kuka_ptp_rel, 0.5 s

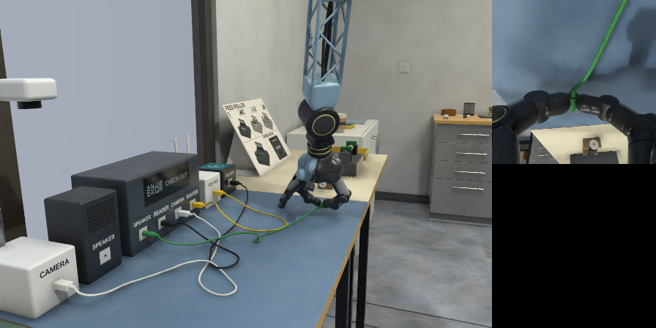R joints 16 58 -22 111 -42 7 36, 520 -448 27, -7 -41 -91, 93 -35 8, 5, tips 0 -16 158, 30 105 171, 0 12 160, -30 105 171. Torso joints 604. Camera 603 678 382, 11 -97 -21, -99 -11 -1

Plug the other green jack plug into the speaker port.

PTP_REL {A1 0.38, A2 -1.56, A3 1.05, A4 0.66, A5 -3.16, A6 1.24, A7 2.68}
GRIP(0.0)
SET_thumb({thumb_x 0.0, thumb_y 3.0, thumb_z -1.8})
SET_index({index_x 0.0, index_y -9.4, index_z 5.8})
SET_middle({middle_x 0.0, middle_y -4.0, middle_z -1.1})
SET_ring({ring_x 0.0, ring_y -10.8, ring_z 5.9})
